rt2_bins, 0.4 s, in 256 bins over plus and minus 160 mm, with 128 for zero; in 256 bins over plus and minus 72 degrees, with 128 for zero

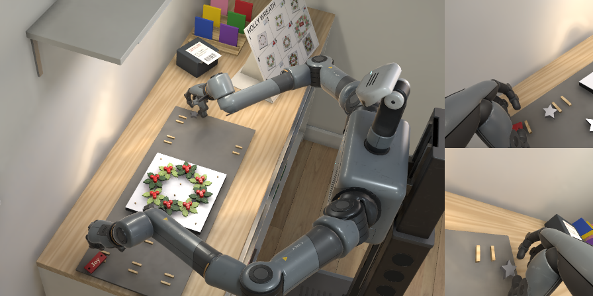R 619 -321 28, 1 0 -100, 72 -70 1, 16, tips 18 24 107, 26 68 108, 6 44 75, -13 40 67. L 687 309 70, 0 -15 -99, -99 13 -2, 20, tips 17 -21 107, 26 -71 108, 6 -44 75, -13 -40 67. Base. Camera 241 1154 1486, 12 -67 -73, -96 -26 7

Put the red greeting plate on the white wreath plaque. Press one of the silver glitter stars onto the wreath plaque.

0 128 128 128 128 128 128 212 128 128 128 128 128 128 128 128 128 128 128 128 148 159 100 127 128 124 201 128 128 128 128 128 128 128 128 128 128 128 128 128 128 128
